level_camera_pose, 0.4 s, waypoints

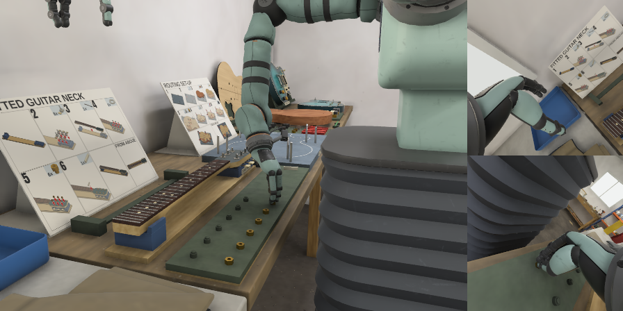R 94 311 864, 9 100 -2, 18 -3 -98, 0, tips 11 36 103, 18 41 104, 3 48 105. L -227 -60 630, 0 100 0, 94 0 -34, 70, tips 12 2 105, 18 -80 105, 3 -81 105. Base. Camera 329, 0 24 97, 100 0 0
R523578466509600498518497402000t500500500i500500500m500500500 L443485407500600500594500466070t500500500i500500500m500500500 B500500500

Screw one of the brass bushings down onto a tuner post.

R524578466509600499518497402026t502483501i502517501m502511500 L443485408500600501594500467070t500499500
